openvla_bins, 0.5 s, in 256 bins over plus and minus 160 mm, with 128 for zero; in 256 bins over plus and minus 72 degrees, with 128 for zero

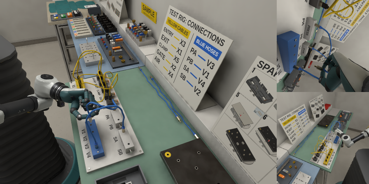R -163 89 655, 45 73 -52, 89 -35 29, 0, tips 17 37 105, 19 56 107, 7 45 63, -10 42 56, -22 41 51. Base. Camera 1480, 0 -77 -64

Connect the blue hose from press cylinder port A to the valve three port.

131 162 143 127 122 128 0 129 129 128 128 128 128 128 128 128 128 128 128 128 128 128 128 128 128
